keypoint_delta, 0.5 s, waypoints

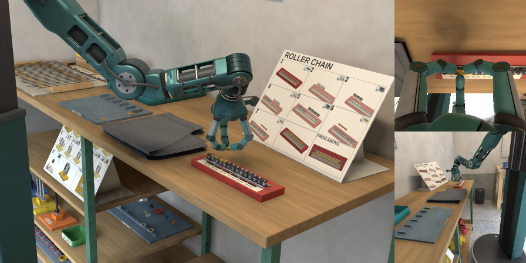R 93 494 1273, 0 100 0, 15 0 -99, 16, tips 0 -16 136, 14 8 136, -14 8 136. Base. Camera 551, 1 33 94, 100 -3 0

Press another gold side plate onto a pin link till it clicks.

R515511451502500484497500515t499500500i498499499m503498498 B500500500
